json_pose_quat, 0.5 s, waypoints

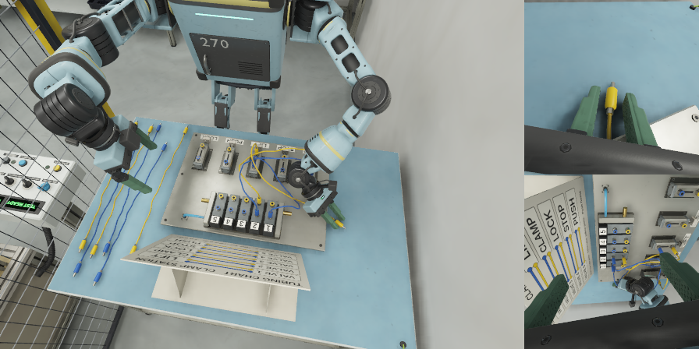R 622 -84 336, -9 36 -93, -97 -24 1, 110. L 548 429 9, 44 72 -54, 85 -52 0, 28. Base. Camera 944 226 911, -51 -7 -86, -15 99 1
{"right": {"position": [0.622, -0.084, 0.336], "rotation": [0.114, -0.772, 0.608, 0.150], "gripper": 0.110}, "left": {"position": [0.548, 0.429, 0.009], "rotation": [0.233, -0.765, -0.430, -0.420], "gripper": 0.028}, "base": [0.000, 0.000, 0.000]}

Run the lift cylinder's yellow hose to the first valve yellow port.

{"left": {"rotation": [0.230, -0.767, -0.431, -0.416], "gripper": 0.000}}
